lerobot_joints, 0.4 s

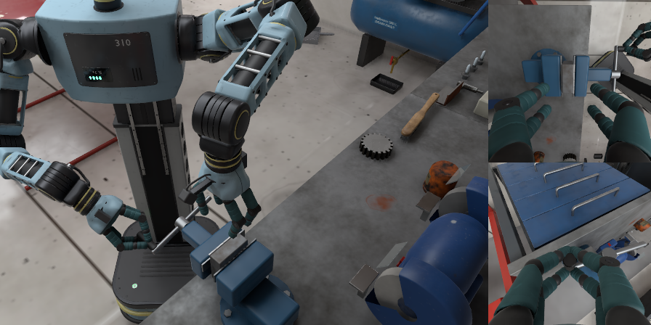R joints 25 19 -46 107 -128 60 107, 448 82 976, 23 75 -62, -61 60 51, 0, tips 19 -3 130, 19 6 129, -19 8 130, -19 -8 130. L joints -47 141 45 84 -56 81 -107, 527 270 1152, 0 0 -100, -71 -71 0, 57, tips 19 37 131, 19 -36 131, -19 -36 131, -19 36 131. Torso joints 780. Camera 1017 293 1748, -72 2 -69, 2 100 0
{"right_j1.pos": 25.1, "right_j2.pos": 19.4, "right_j3.pos": -45.9, "right_j4.pos": 106.7, "right_j5.pos": -128.0, "right_j6.pos": 60.1, "right_j7.pos": 107.1, "right_grip.pos": 0, "right_thumb_x.pos": 18.6, "right_thumb_y.pos": -3.4, "right_thumb_z.pos": 130.3, "right_index_x.pos": 18.6, "right_index_y.pos": 5.6, "right_index_z.pos": 129.0, "right_middle_x.pos": -18.6, "right_middle_y.pos": 8.5, "right_middle_z.pos": 129.8, "right_ring_x.pos": -18.6, "right_ring_y.pos": -8.1, "right_ring_z.pos": 130.1, "left_j1.pos": -47.0, "left_j2.pos": 140.6, "left_j3.pos": 44.6, "left_j4.pos": 84.0, "left_j5.pos": -56.3, "left_j6.pos": 80.5, "left_j7.pos": -106.5, "left_grip.pos": 51, "left_thumb_x.pos": 18.6, "left_thumb_y.pos": 37.0, "left_thumb_z.pos": 130.7, "left_index_x.pos": 18.6, "left_index_y.pos": -36.3, "left_index_z.pos": 130.7, "left_middle_x.pos": -18.6, "left_middle_y.pos": -36.3, "left_middle_z.pos": 130.6, "left_ring_x.pos": -18.6, "left_ring_y.pos": 36.1, "left_ring_z.pos": 130.6, "t1.pos": 780.0}

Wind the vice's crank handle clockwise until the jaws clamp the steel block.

{"right_j1.pos": 25.1, "right_j2.pos": 18.7, "right_j3.pos": -47.3, "right_j4.pos": 104.8, "right_j5.pos": -128.5, "right_j6.pos": 60.3, "right_j7.pos": 106.4, "right_grip.pos": 0, "right_thumb_x.pos": 18.5, "right_thumb_y.pos": 19.5, "right_thumb_z.pos": 114.9, "right_index_x.pos": 17.6, "right_index_y.pos": -25.5, "right_index_z.pos": 106.6, "right_middle_x.pos": -17.6, "right_middle_y.pos": -21.4, "right_middle_z.pos": 112.9, "right_ring_x.pos": -16.6, "right_ring_y.pos": 23.9, "right_ring_z.pos": 108.1, "left_j1.pos": -47.0, "left_j2.pos": 140.6, "left_j3.pos": 44.6, "left_j4.pos": 83.9, "left_j5.pos": -56.3, "left_j6.pos": 80.6, "left_j7.pos": -106.6, "left_grip.pos": 52, "left_thumb_x.pos": 18.6, "left_thumb_y.pos": 36.9, "left_thumb_z.pos": 130.8, "left_index_x.pos": 18.6, "left_index_y.pos": -36.1, "left_index_z.pos": 130.7, "left_middle_x.pos": -18.6, "left_middle_y.pos": -36.1, "left_middle_z.pos": 130.6, "left_ring_x.pos": -18.6, "left_ring_y.pos": 35.8, "left_ring_z.pos": 130.6, "t1.pos": 779.7}
